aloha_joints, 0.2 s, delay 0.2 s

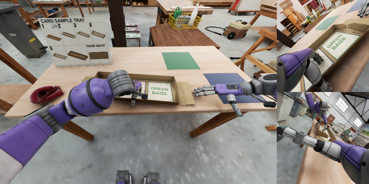R joints 102 71 -99 68 152 -67 -105, 473 -377 839, 7 25 -97, 25 93 26, 96, tips 122 2 32, 23 126 114, 4 132 119, -14 128 113. L joints 71 29 -58 122 27 -92 52, 460 27 859, -4 1 -100, -96 27 5, 79, tips 15 1 124, 21 -96 126, 4 -91 125, -13 -95 122. Torso joints 401. Base. Camera 170 3 1274, 62 3 -78, 4 -100 0
[1.244, 0.511, -1.020, 2.126, 0.476, -1.607, 0.905, 0.82, 0.015, 0.001, 0.124, 0.021, -0.096, 0.126, 0.004, -0.091, 0.125, -0.013, -0.095, 0.122, 1.776, 1.245, -1.735, 1.185, 2.656, -1.162, -1.828, 1.00, 0.122, 0.002, 0.032, 0.023, 0.126, 0.114, 0.004, 0.132, 0.119, -0.014, 0.128, 0.113, 0.401, 0.000, 0.000, 0.000]

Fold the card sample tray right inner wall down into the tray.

[1.245, 0.505, -1.022, 2.102, 0.492, -1.607, 0.897, 0.90, 0.015, 0.001, 0.124, 0.022, -0.098, 0.125, 0.004, -0.105, 0.125, -0.013, -0.095, 0.122, 1.713, 1.151, -1.656, 1.048, 2.617, -1.278, -1.883, 1.00, 0.122, 0.001, 0.032, 0.023, 0.127, 0.113, 0.004, 0.132, 0.118, -0.015, 0.127, 0.113, 0.399, 0.000, 0.000, 0.000]
